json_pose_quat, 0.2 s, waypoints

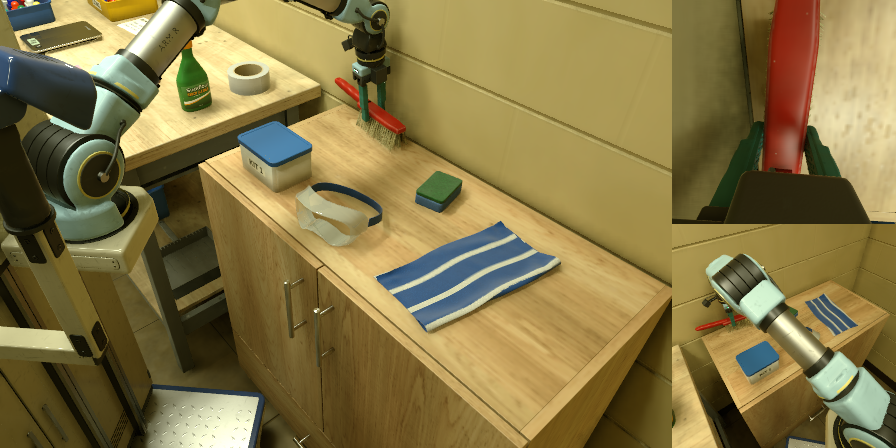R 700 -575 36, 7 -8 -99, -60 79 -10, 36. Camera -486 -596 688, 76 7 -65, 9 -100 -1
{"arm": {"position": [0.700, -0.575, 0.036], "rotation": [0.019, -0.319, 0.946, -0.047], "gripper": 0.036}}

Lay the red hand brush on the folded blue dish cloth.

{"arm": {"position": [0.690, -0.580, 0.071], "rotation": [0.019, -0.325, 0.944, -0.046], "gripper": 0.001}}
